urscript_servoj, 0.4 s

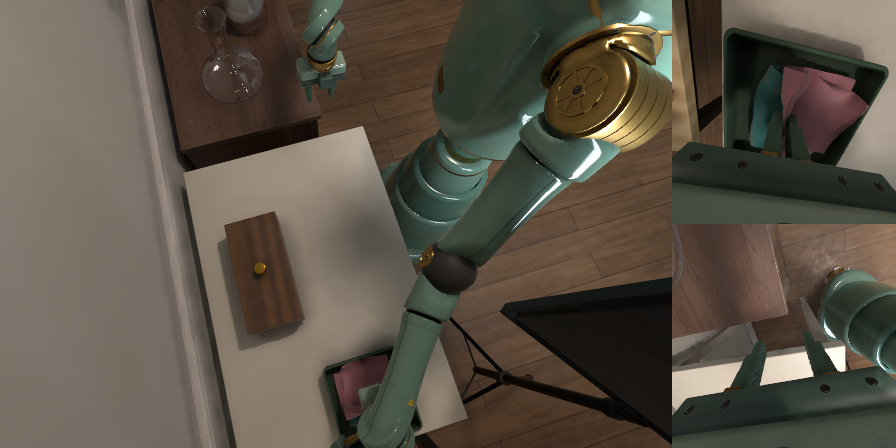R joints 79 19 -119 90 -126 65 -45, 413 -83 908, 6 2 -100, -94 -32 -7, 50. L joints 28 26 70 54 17 -106 -20, 262 673 872, 0 0 -100, 31 -95 0, 6. Torso joints 478. Base. Camera 351 517 1738, 1 -28 -96, -100 -4 0
servoj([1.3853, 0.3235, -2.0833, 1.5733, -2.2045, 1.1363, -0.7879]) # right
rq_move(140) # right
servoj([0.4919, 0.4625, 1.2284, 0.9399, 0.3026, -1.8420, -0.3412]) # left
rq_move(241) # left
set_torso([0.478])
set_base([0.000, 0.000, 0.0000])

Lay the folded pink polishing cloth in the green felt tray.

servoj([0.4804, 0.5453, 1.2054, 0.7931, 0.3034, -1.7394, -0.3735]) # left
rq_move(245) # left
set_base([0.000, 0.000, 0.0001])
